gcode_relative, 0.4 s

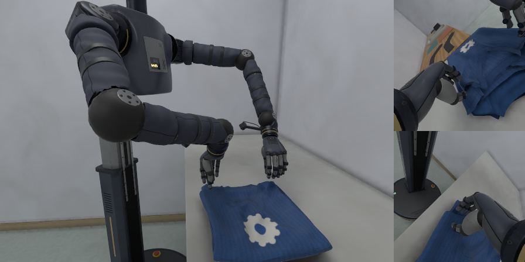R 329 -50 106, 5 -7 -100, -57 82 -9, 34, tips 15 22 124, 21 71 125, 4 71 125, -13 72 121, -27 74 109. L 524 82 114, 4 -13 -99, -28 95 -14, 32, tips 15 -24 124, 21 -70 125, 4 -70 125, -12 -70 122, -27 -72 109. Base. Camera 541 -675 447, -36 90 -23, 93 37 -2

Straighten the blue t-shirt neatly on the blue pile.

T1 G91 G1 X-3.2 Y7.7 Z-9.5 A2.1 B1.8 C4.1 S34.5
T2 G91 G1 X5.7 Y-9.8 Z-12.6 A4.3 B1.6 C-1.2 S31.7
